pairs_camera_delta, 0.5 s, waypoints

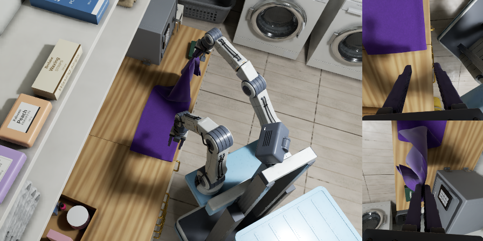R 74 -341 2038, -31 20 93, -90 -38 -22, 5. L -33 127 1984, -18 55 82, 95 32 0, 44. Camera 2822, 8 -47 -88

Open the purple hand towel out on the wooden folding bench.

R: position x=-4 y=+27 z=+49 rotation rx=-0.1 ry=+0.0 rz=+0.1 grip=-1 | L: position x=-5 y=+26 z=+48
